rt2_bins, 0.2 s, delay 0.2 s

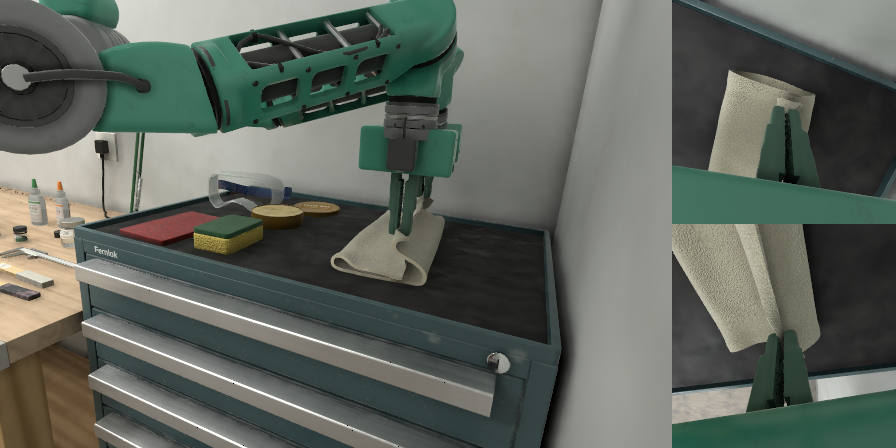R 489 77 1012, 1 0 -100, 95 -31 0, 4. L 563 329 1016, 11 31 -95, 95 -31 1, 3. Base. Camera 415 -437 1170, -2 96 -27, 100 3 5

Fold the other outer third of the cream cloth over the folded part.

0 113 133 117 128 127 128 211 112 133 117 128 129 128 211 128 128 128
